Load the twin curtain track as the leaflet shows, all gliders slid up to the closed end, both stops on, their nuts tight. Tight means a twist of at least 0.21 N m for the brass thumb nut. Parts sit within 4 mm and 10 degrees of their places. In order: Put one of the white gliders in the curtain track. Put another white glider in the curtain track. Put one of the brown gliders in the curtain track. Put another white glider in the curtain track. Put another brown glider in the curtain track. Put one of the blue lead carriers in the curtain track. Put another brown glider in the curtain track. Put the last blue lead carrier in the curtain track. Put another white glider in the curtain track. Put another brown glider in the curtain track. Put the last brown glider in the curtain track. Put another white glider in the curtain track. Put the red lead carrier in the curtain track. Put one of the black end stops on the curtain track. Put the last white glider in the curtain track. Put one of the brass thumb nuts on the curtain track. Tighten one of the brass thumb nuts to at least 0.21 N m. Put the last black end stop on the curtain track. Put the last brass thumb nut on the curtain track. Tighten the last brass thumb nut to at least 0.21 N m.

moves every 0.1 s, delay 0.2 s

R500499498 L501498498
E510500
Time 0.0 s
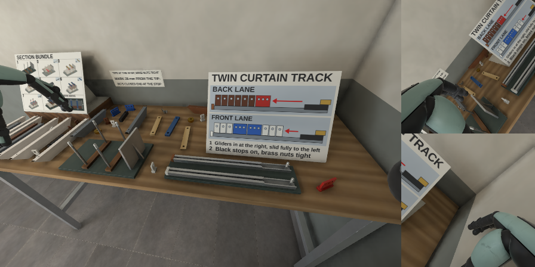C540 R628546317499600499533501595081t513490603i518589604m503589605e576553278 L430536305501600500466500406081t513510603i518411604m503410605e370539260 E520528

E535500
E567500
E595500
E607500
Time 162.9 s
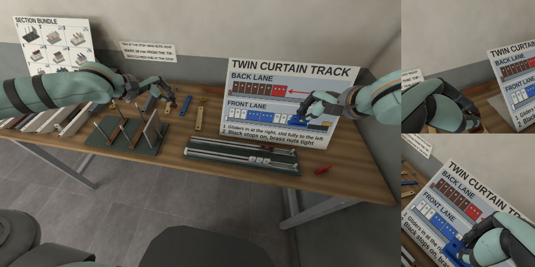C552 R568581326478597509508492599001t513533604i517546605m504546605e628555248 L477582348563578496477513404001t512467605i518454606m503453606e380545288 E512546

hold
hold
hold
hold
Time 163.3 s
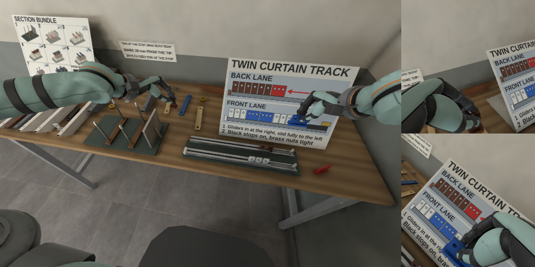C552 R569581325479597509508492599001t513533604i517546605m504546605e630555248 L477582348563578496477513404001t512467605i518454606m503453606e381545288 E512546

hold
hold
hold
R500507496498500500500
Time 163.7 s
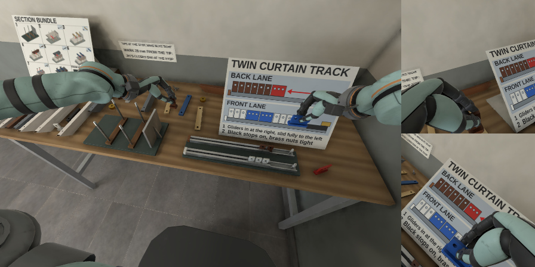C552 R569581325479597509508492599001t513533604i517546605m504546605e629555248 L477582348563578496477513404001t512467605i518454606m503453606e381545288 E512546

R500517492496501501500
R500528488494501502500
R500535485492502502500
R500538485492502502500
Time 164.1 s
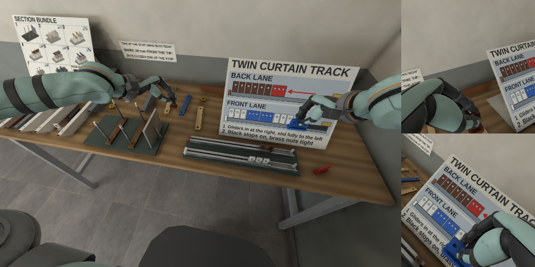C552 R569585324478597506509496599001t513533604i517546605m504546605e630556247 L477582348563578496477513404001t512467605i518454606m503453606e381545288 E512546

R501537486492501502500
R501535488493501502500 Lt503493498m500503499
R501530490495501502500
R501525493497501501500
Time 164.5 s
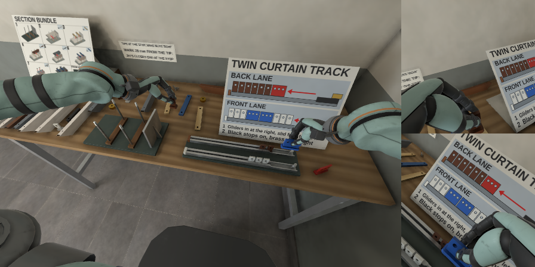C552 R568602318475597495511508599001t513533604i517546605m504546605e630562244 L477582348563578496477513404001t512467605i518454606m503453606e381545288 E512546

R501520497
R502518498
R501517498
R501514499
